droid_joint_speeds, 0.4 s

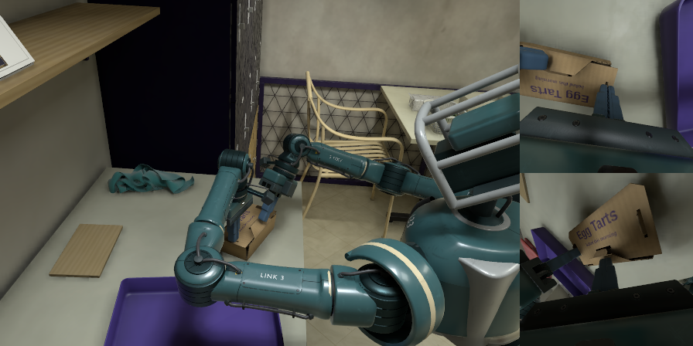R joints 77 0 -61 68 -91 84 51, 484 142 80, -12 56 -82, 18 -80 -58, 0. L joints 88 50 -75 99 -89 103 -106, 472 247 68, 1 -1 -100, -43 90 -1, 1. Torso joints 251. Base. Camera -232 721 735, 69 -53 -49, -59 -80 4

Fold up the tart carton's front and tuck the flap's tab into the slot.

[0.00, 0.00, -0.01, 0.01, -0.01, 0.00, 0.00, 1.00, 0.00, 0.00, 0.00, 0.00, 0.00, 0.00, 0.00, 1.00, 0.000, 0.000, 0.000, 0.000]
